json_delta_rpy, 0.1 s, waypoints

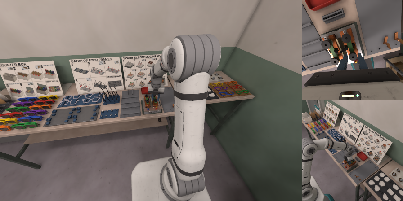R 537 12 93, 0 0 -100, -23 -97 0, 30. Base. Camera 4 136 616, 70 -12 -70, -17 -99 0

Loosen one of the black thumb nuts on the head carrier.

{"arm": {"position": {"x": -0.2, "y": -0.6, "z": -0.1}, "rotation": {"roll": 0.0, "pitch": 0.0, "yaw": -28.8}}}
